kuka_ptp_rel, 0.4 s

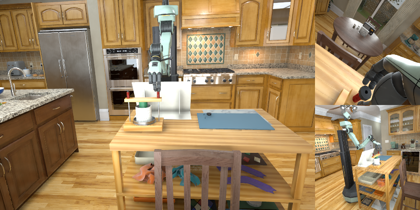R joints 15 28 99 1 -90 -2, 706 -146 260, 0 -1 -100, 98 -22 0, 40, tips 20 26 149, 31 86 150, 8 85 150, -14 48 78. Torso joints 842. Base. Camera 1943 -246 496, -96 7 -27, 9 100 -3

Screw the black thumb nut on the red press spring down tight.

PTP_REL {A1 6.49, A2 5.58, A3 -10.01, A4 22.84, A5 -5.15, A6 -33.88}
GRIP(40.6)
SET_ring({ring_x 0.0, ring_y -0.5, ring_z 1.6})
